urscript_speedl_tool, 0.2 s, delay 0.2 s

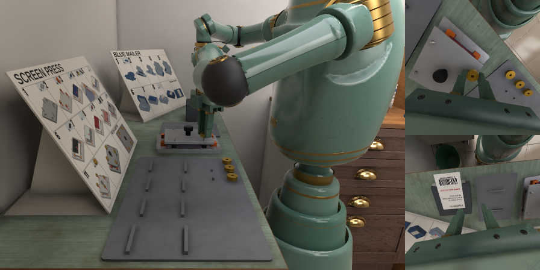R 8 171 1177, 0 100 0, 19 0 -98, 40. L 20 268 854, 0 100 0, 54 0 -84, 26. Base. Camera 334, 2 31 95, 100 -5 0

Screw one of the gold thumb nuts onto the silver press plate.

speedl(in_tool([0.000, 0.000, 0.000, 0.00, 0.00, 0.00]), a=5) # right
rq_move(162) # right
speedl(in_tool([0.004, 0.004, 0.010, 0.00, 0.00, 0.00]), a=5) # left
rq_move(200) # left
set_base([0.000, 0.000, 0.00])
